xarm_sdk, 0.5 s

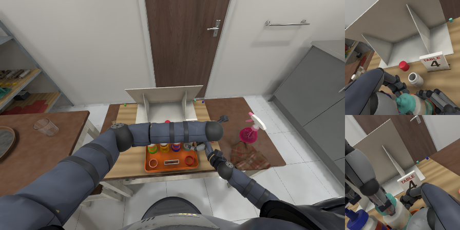R 440 -127 89, 42 83 -36, 89 -45 0, 38, tips 15 18 124, 24 71 125, 7 71 125, -10 43 56, -22 42 51. L 441 -121 141, 0 1 -100, -85 -52 0, 28, tips 15 -22 125, 25 -65 126, 6 -65 125, -10 -40 61, -21 -40 55. Base. Camera 126 -7 701, 63 -6 -77, -9 -100 0
right.set_servo_cartesian([440.4, -127.3, 88.7, -179.4, -69.1, 62.6])
right.set_gripper_position(336)
right.move_thumb(15.1, 18.2, 124.3)
right.move_index(23.6, 70.7, 125.4)
right.move_middle(6.8, 71.5, 125.3)
right.move_ring(-10.3, 42.5, 55.9)
right.move_little(-21.9, 41.9, 51.2)
left.set_servo_cartesian([441.3, -121.1, 140.9, -179.8, 0.2, -58.7])
left.set_gripper_position(247)
left.move_thumb(14.7, -22.0, 124.5)
left.move_index(24.6, -65.2, 126.1)
left.move_middle(6.2, -64.6, 125.3)
left.move_ring(-9.6, -40.3, 61.1)
left.move_little(-20.7, -39.8, 55.4)
base.move(0.0, 0.0, 0.0)

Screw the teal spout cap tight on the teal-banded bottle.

right.set_gripper_position(206)
right.move_thumb(17.6, 47.3, 116.3)
right.move_index(21.7, 54.8, 121.3)
right.move_middle(6.1, 58.4, 120.7)
right.move_ring(-10.5, 42.9, 55.8)
right.move_little(-21.5, 41.9, 51.1)
left.set_servo_cartesian([441.6, -122.6, 140.7, -180.4, 0.1, -106.9])
left.set_gripper_position(113)
left.move_thumb(17.1, -47.7, 117.6)
left.move_index(21.9, -51.0, 121.8)
left.move_middle(5.5, -54.2, 121.0)
left.move_ring(-10.5, -41.2, 56.7)
left.move_little(-21.0, -40.6, 52.3)
base.move(-0.2, 0.0, 0.0)
